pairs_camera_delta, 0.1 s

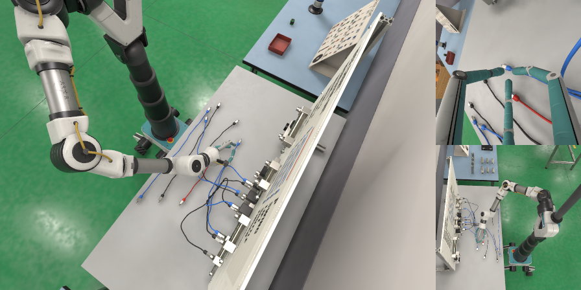R 67 12 1065, 59 -23 77, -48 67 56, 18, tips 0 -16 200, 13 8 199, -13 8 200. Base. Camera 1038, 2 -39 -92

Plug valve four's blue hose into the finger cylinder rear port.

position x=+3 y=-2 z=+8 rotation rx=-1.3 ry=-1.7 rz=-1.2 thumb thumb_x=+0 thumb_y=+0 thumb_z=+0 index index_x=+0 index_y=+0 index_z=+0 middle middle_x=-1 middle_y=+0 middle_z=+0 | base forward=+0 left=+0 turn_left=+0.0
